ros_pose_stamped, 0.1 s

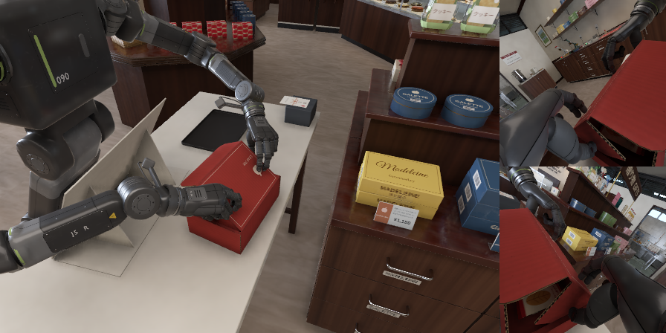R 452 -76 914, 20 36 -91, 79 49 37, 49, tips 15 15 125, 24 79 126, 6 80 125, -10 40 66, -21 39 59. L 486 126 917, 10 -38 -92, -60 71 -36, 50, tips 14 -14 124, 24 -80 125, 7 -79 125, -10 -40 65, -22 -39 60. Base. Camera 667 -560 1470, -22 75 -62, 96 29 1
right_pose: {position: {x: 0.4517, y: -0.0761, z: 0.9141}, orientation: {x: 0.457, y: 0.864, z: 0.211, w: 0.007}}
right_gripper: {position: 0.0492}
right_thumb: {thumb_x: 0.0148, thumb_y: 0.0153, thumb_z: 0.1249}
right_index: {index_x: 0.0240, index_y: 0.0793, index_z: 0.1256}
right_middle: {middle_x: 0.0063, middle_y: 0.0796, middle_z: 0.1251}
right_ring: {ring_x: -0.0095, ring_y: 0.0401, ring_z: 0.0657}
right_little: {little_x: -0.0209, little_y: 0.0394, little_z: 0.0595}
left_pose: {position: {x: 0.4857, y: 0.1264, z: 0.9166}, orientation: {x: 0.323, y: -0.925, z: 0.200, w: 0.018}}
left_gripper: {position: 0.0505}
left_thumb: {thumb_x: 0.0140, thumb_y: -0.0144, thumb_z: 0.1239}
left_index: {index_x: 0.0239, index_y: -0.0802, index_z: 0.1253}
left_middle: {middle_x: 0.0067, middle_y: -0.0795, middle_z: 0.1251}
left_ring: {ring_x: -0.0095, ring_y: -0.0401, ring_z: 0.0655}
left_little: {little_x: -0.0215, little_y: -0.0391, little_z: 0.0597}
base: {forward: 0.0000, left: 0.0000, turn_left: 0.000}

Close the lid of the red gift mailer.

right_pose: {position: {x: 0.4502, y: -0.0767, z: 0.9106}, orientation: {x: 0.457, y: 0.865, z: 0.204, w: 0.006}}
right_gripper: {position: 0.0456}
right_thumb: {thumb_x: 0.0149, thumb_y: 0.0161, thumb_z: 0.1249}
right_index: {index_x: 0.0235, index_y: 0.0739, index_z: 0.1254}
right_middle: {middle_x: 0.0064, middle_y: 0.0797, middle_z: 0.1252}
right_ring: {ring_x: -0.0096, ring_y: 0.0401, ring_z: 0.0654}
right_little: {little_x: -0.0206, little_y: 0.0394, little_z: 0.0596}
left_pose: {position: {x: 0.4862, y: 0.1452, z: 0.9284}, orientation: {x: 0.323, y: -0.925, z: 0.200, w: 0.019}}
left_gripper: {position: 0.0462}
left_thumb: {thumb_x: 0.0170, thumb_y: -0.0174, thumb_z: 0.1239}
left_index: {index_x: 0.0239, index_y: -0.0772, index_z: 0.1253}
left_middle: {middle_x: 0.0067, middle_y: -0.0799, middle_z: 0.1249}
left_ring: {ring_x: -0.0095, ring_y: -0.0396, ring_z: 0.0653}
left_little: {little_x: -0.0214, little_y: -0.0391, little_z: 0.0597}
base: {forward: 0.0000, left: -0.0001, turn_left: 0.000}
